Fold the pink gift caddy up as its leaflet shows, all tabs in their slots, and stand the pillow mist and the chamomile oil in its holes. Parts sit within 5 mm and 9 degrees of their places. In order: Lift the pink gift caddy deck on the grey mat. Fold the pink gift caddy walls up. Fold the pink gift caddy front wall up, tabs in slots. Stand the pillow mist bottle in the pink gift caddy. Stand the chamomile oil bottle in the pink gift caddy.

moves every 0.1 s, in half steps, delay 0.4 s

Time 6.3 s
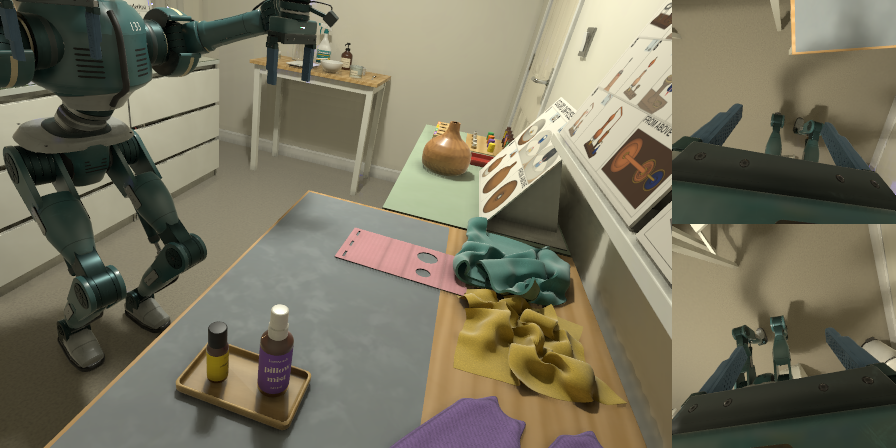C528 R388539434500600500443500418110e329518403 L480546494500600500444500417110e464516563

hold
B503499500
B510497500
B520494500
B530491500
B540488500
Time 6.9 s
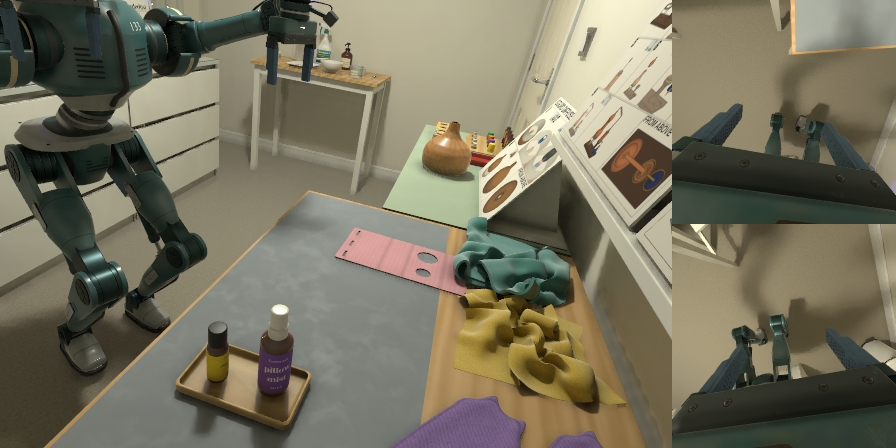C528 R388538434500600500443500418110e329518403 L480545494500600500444500417110e464516563

B548486501
B555484501
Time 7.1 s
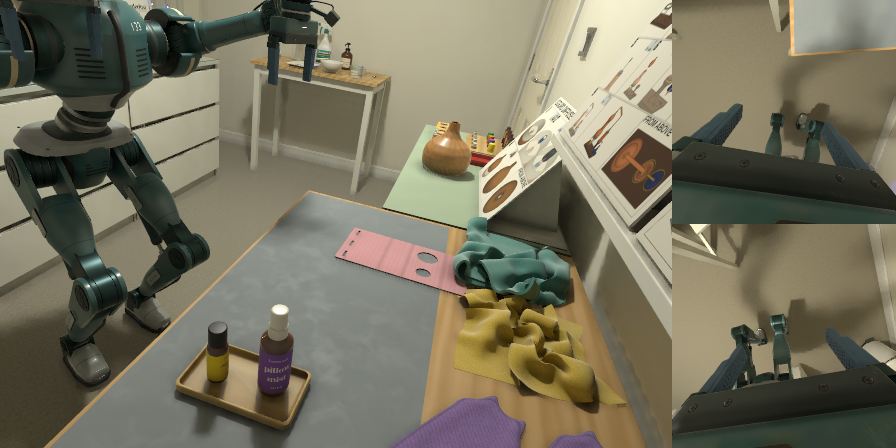C528 R391538431500600500443500418110e332518400 L483545492500600500444500417110e466516560

B560482500
B564481500
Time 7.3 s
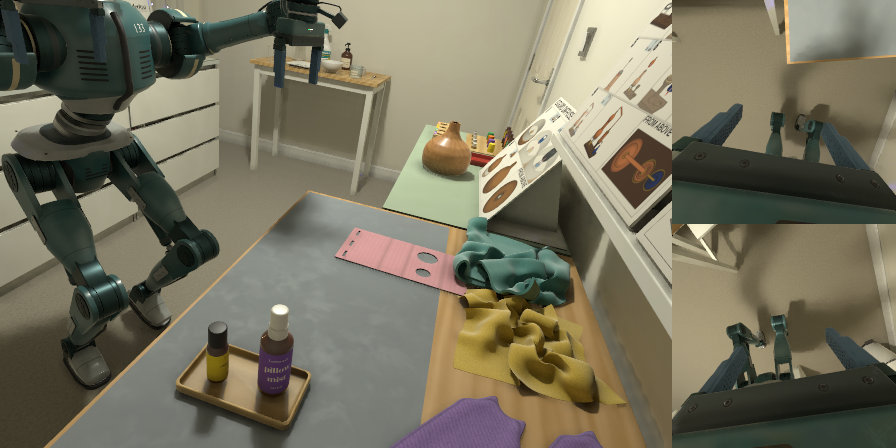C528 R396538425500600500443500418110e337518394 L488545485500600500444500417110e471516554

B567480500
B568480501
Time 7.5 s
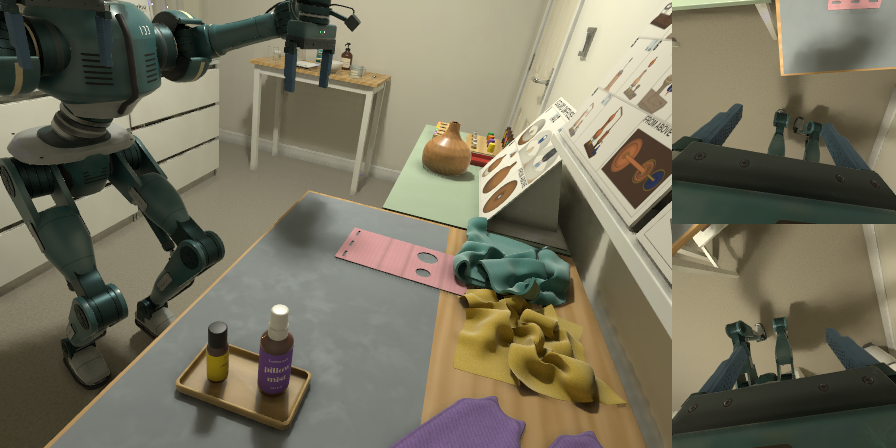C528 R401538418500600500443500418110e340518389 L493545479500600500444500417110e475516550

B567480501
B564481501
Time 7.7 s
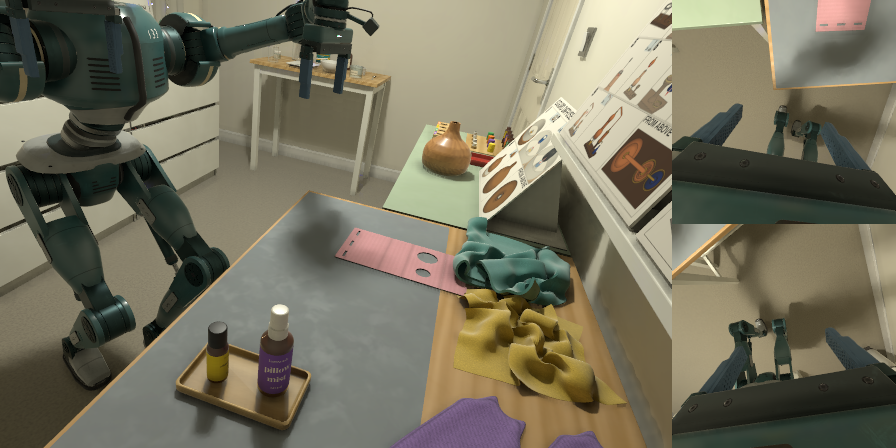C528 R410538408500600500443500418110e348518379 L502545468500600500444500417110e483516540

B560482500
B555483500
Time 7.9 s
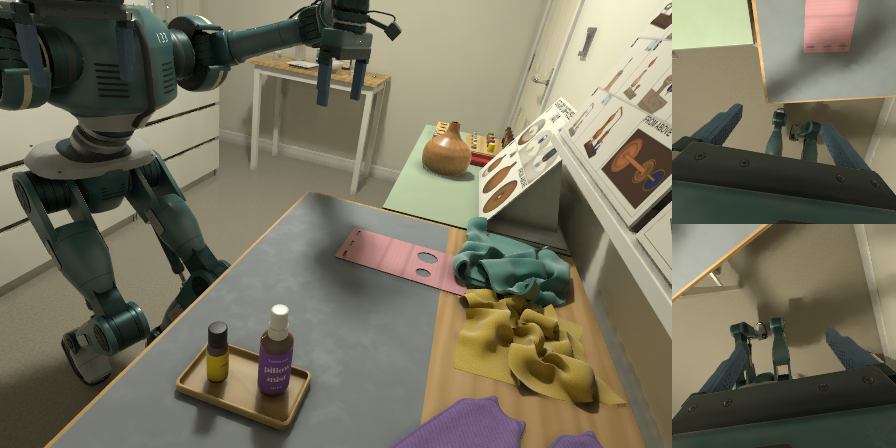C528 R419539396500600500443500418110e358518368 L511546457500600500444500417110e492516528

B548485500
B540488500
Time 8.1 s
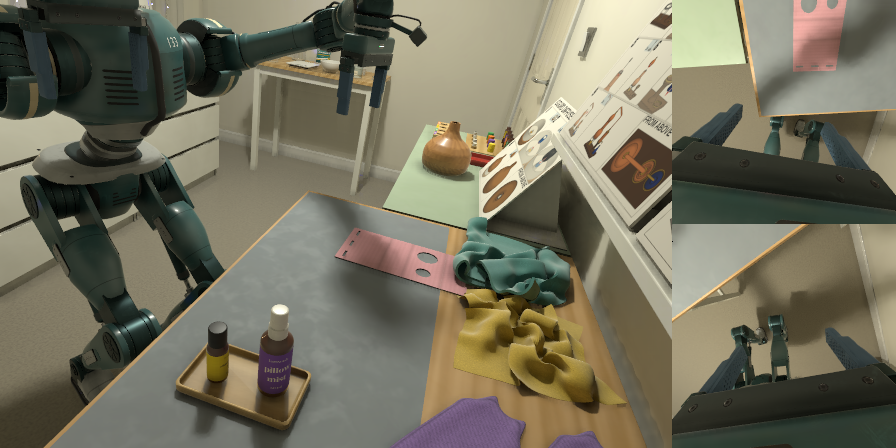C528 R431539382500600500443500418110e372518351 L522546443500600500444500417110e505516512

B531491500
B522494500
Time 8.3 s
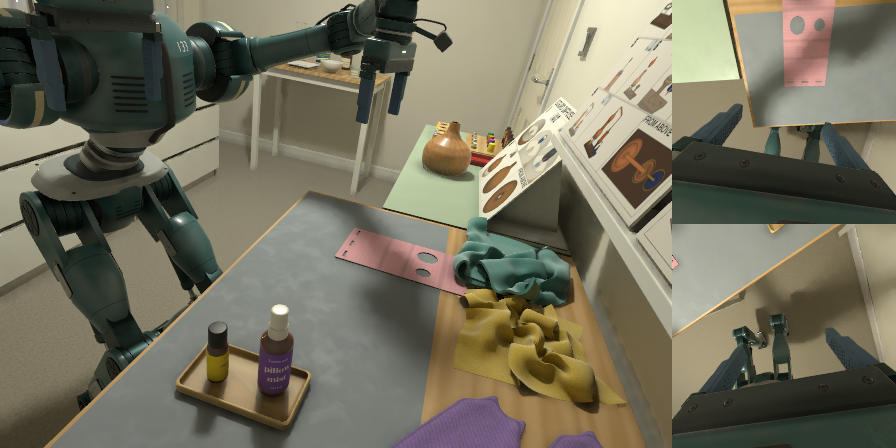C528 R439539373500600500443500418110e379518342 L530546433500600500444500417110e513516502

B511497500
hold
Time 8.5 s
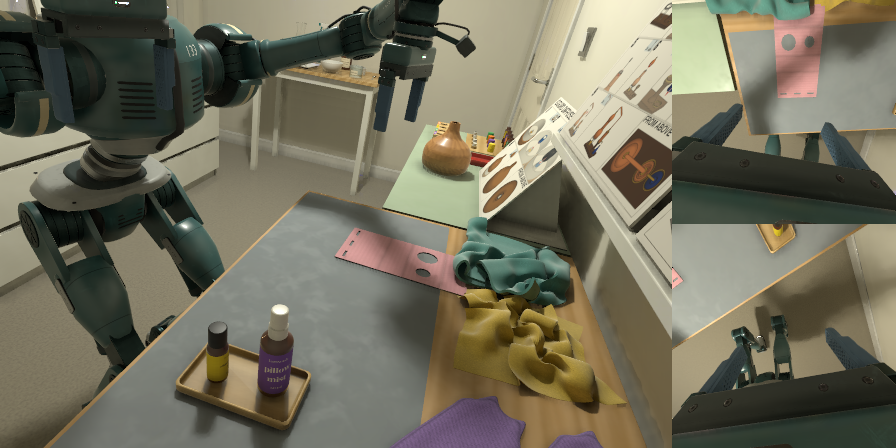C528 R444539365500600500443500418110e385518334 L536546426500600500444500417110e519516495

hold
L512532490500494500460e498498498 B500500500
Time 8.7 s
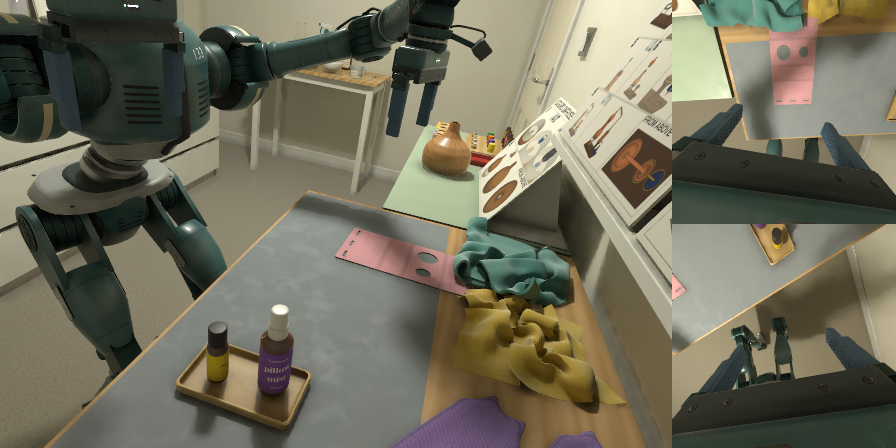C528 R448539361500600500443500418110e388518330 L539546422500600500444500417110e522516491

L528568476500488500460e504514488
L541600468500482500460e509534479
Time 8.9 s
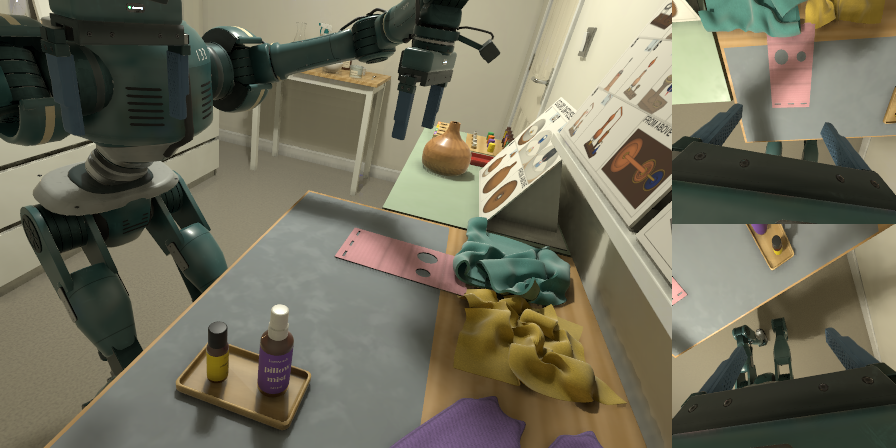C528 R448539361500600500443500418110e389518330 L540546421500600500444500417110e523516490

L548618463500480500460e511550469
L550628461500478500460
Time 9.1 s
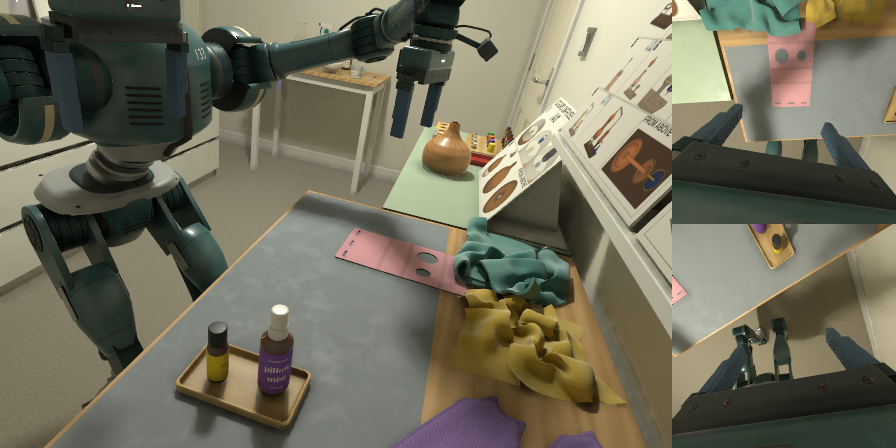C528 R448538361500600500443500418110e389518330 L540547421500600500445500416107e523516490

L551628459498478500461
L543618466498482498500
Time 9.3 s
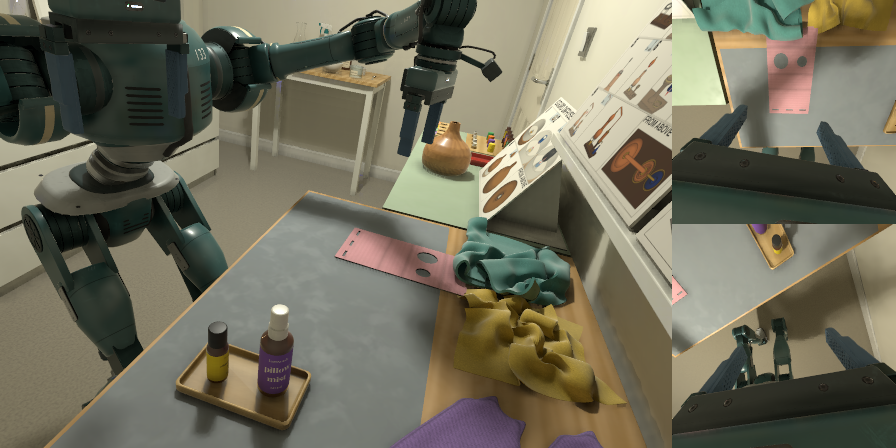C528 R448539361500600500443500418110e389518330 L545557418500600500450500413089e524519488

L532608474498486498500
L518584485
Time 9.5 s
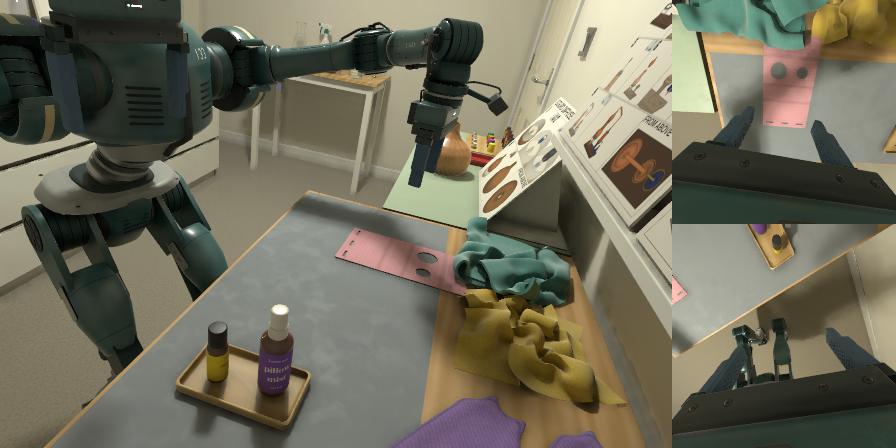C528 R448539361500600500443500418110e389517330 L550571414499600500457500410071e525525483

L507560495
L500530498
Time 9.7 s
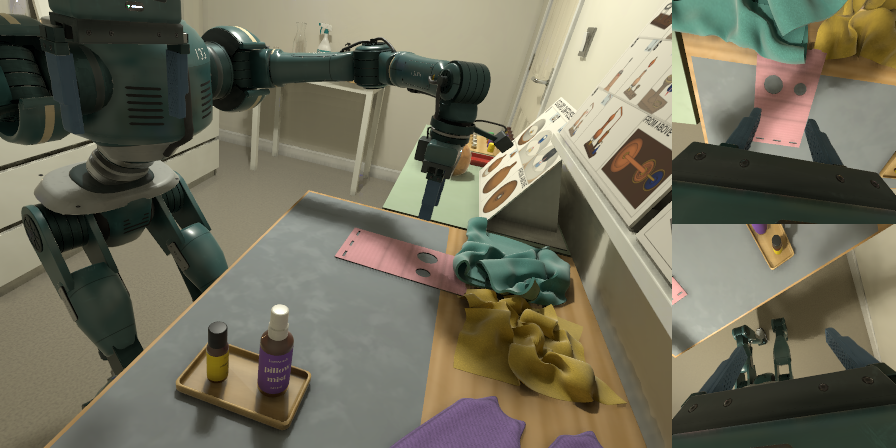C528 R448539361500600500443500418110e389518330 L554583410499600500464500407053e525531479

L500510500500500500500
hold
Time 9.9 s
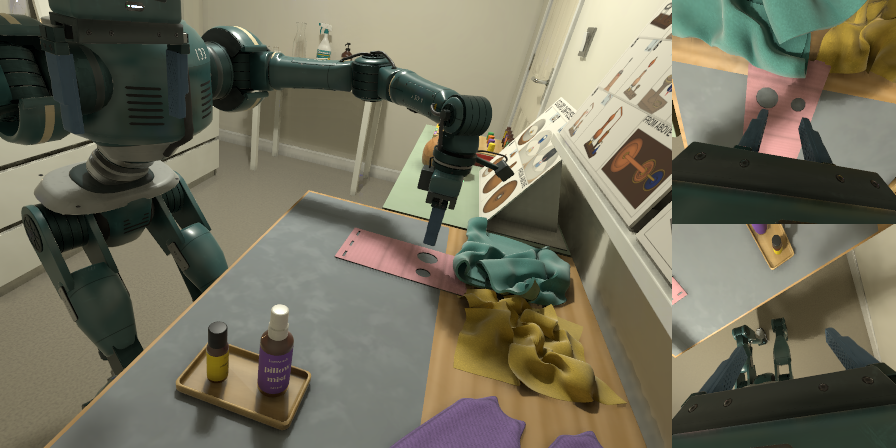C528 R448539361500600500443500418110e389518330 L557593408500600500467499406041e525536476

L500500500
L500502500
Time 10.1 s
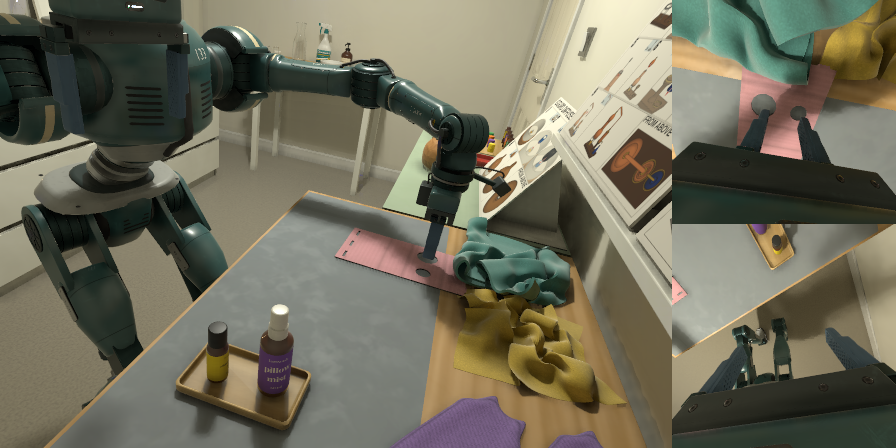C528 R448539361500600500443500418110e389518330 L557597408500600499467499406041e525538476

L500518500
L500534500
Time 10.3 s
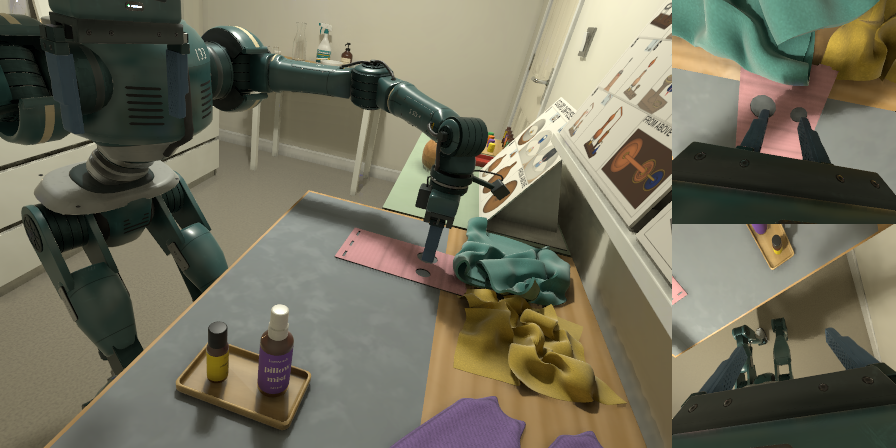C528 R448539361500600500443500418110e389518330 L557597408500600499467499406041e525538476

L502536500
L502526500
L500520500
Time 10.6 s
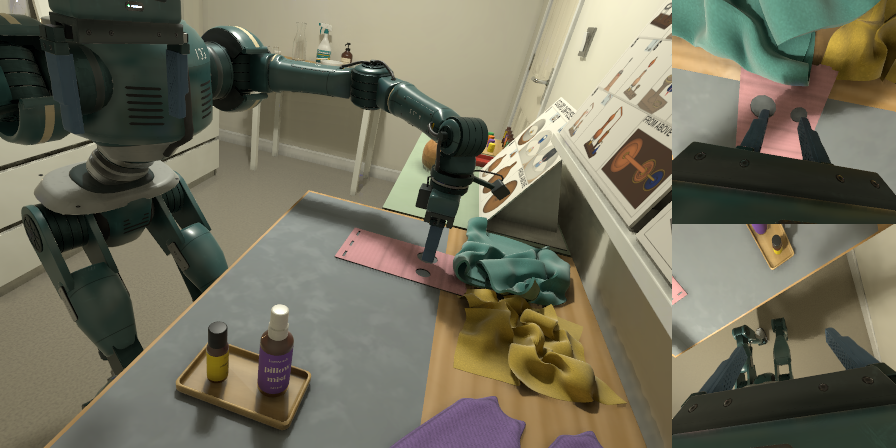C528 R448539361500600500443500418110e389518330 L557597408500600499467499406041e525538476

L500516500
L500510500
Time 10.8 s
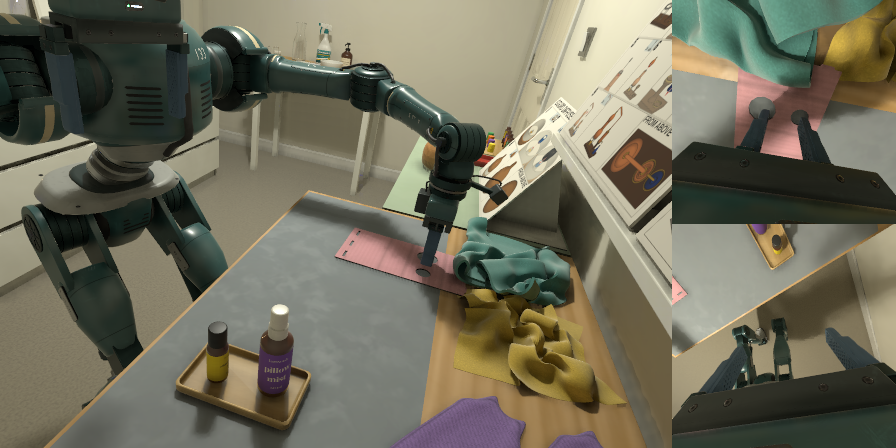C528 R448539361500600500443500418110e389518330 L557600408500600499467499406041e525540476

hold
L500506500500500500479
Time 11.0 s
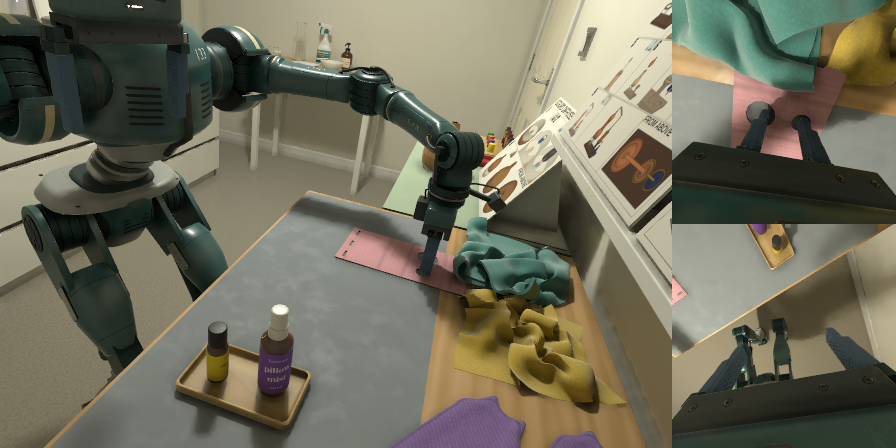C528 R448539361500600500443500418110e389518330 L557603408500600499467499406041e525542476

hold
hold
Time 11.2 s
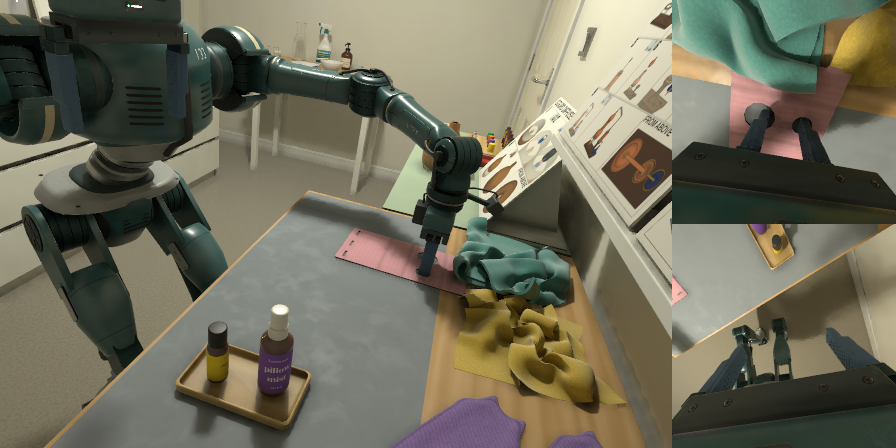C528 R448538361500600500443500418110e389517330 L557604408500600499467499406041e525542476

hold
hold
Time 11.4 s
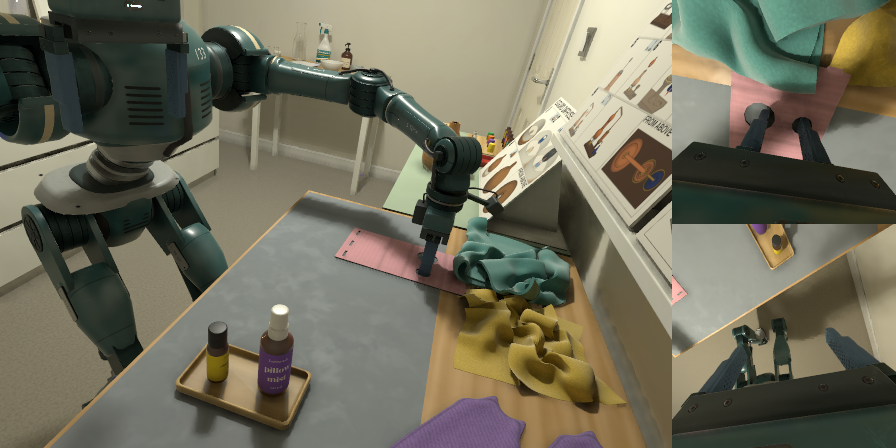C528 R448539361500600500443500418110e389517330 L557604408500600500467500406041e525542476

hold
R509508505506506501460e500496502 L496506501
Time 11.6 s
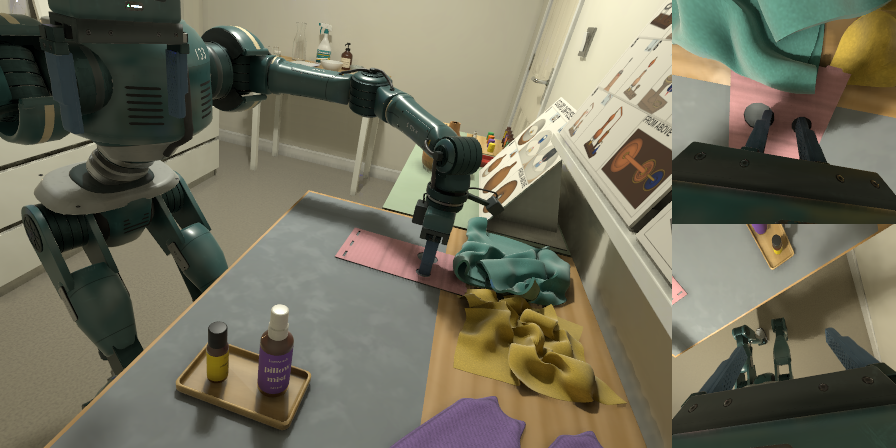C528 R448539361500600500443500418110e389518330 L557604408500600500467500406030e525542476

R518520513512514504460e501490504 L489506504
R529530521518522505460e503488505 L479506507
R537536526521528505460e510492503 L472506510
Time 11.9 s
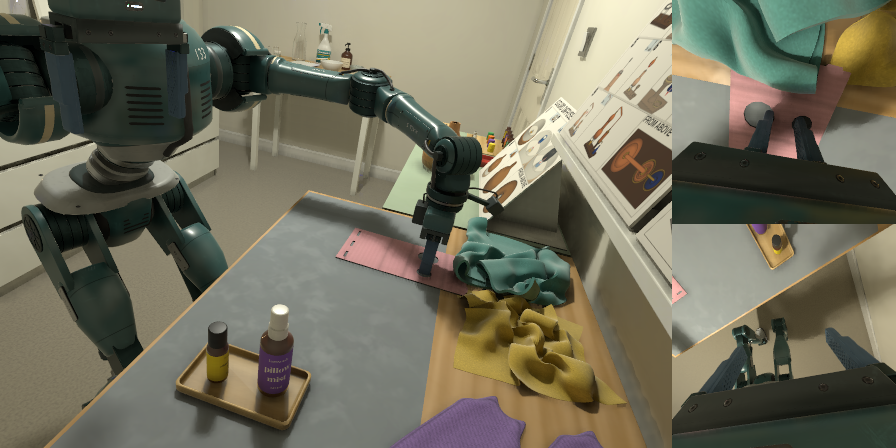C528 R448539361500600500443500418110e389518330 L557604408500600500467500406030e525542476

R541540526523532505460e516506498 L470506512
R540540528523532505460e521512497 L468504509
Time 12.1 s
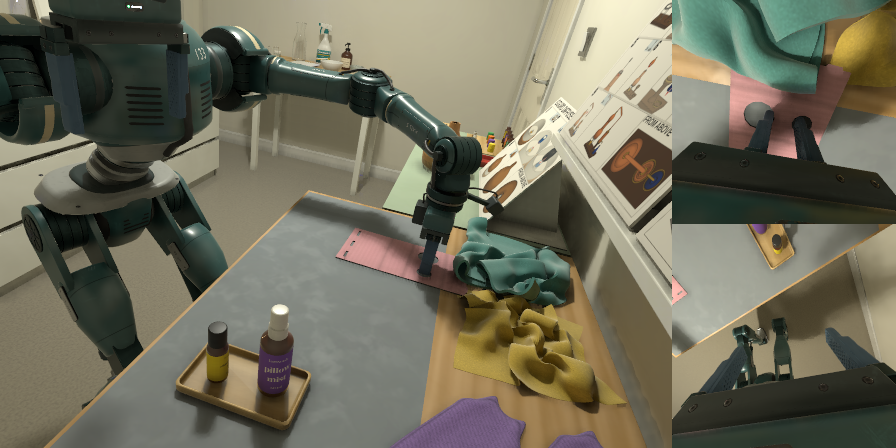C528 R449540362499600503441502420104e389517330 L557604408500600499467500406030e525542477

R542540528525532506460 L462490500
R542540530526532504460 L452478485
